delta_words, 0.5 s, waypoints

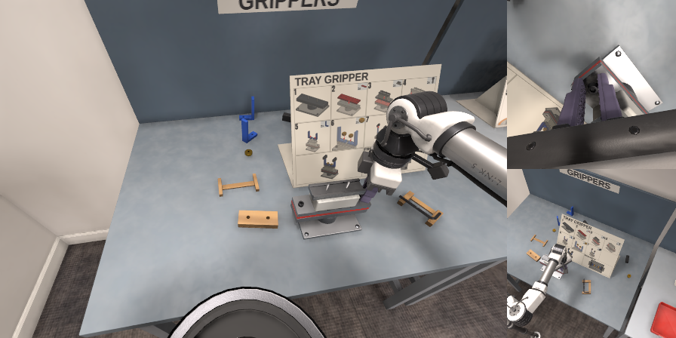R 268 443 327, 0 100 0, -33 0 -94, 17. Base. Camera 528, 0 74 68, 100 0 0

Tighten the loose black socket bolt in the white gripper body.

R down 1 away 4 ccw 31 B500500500
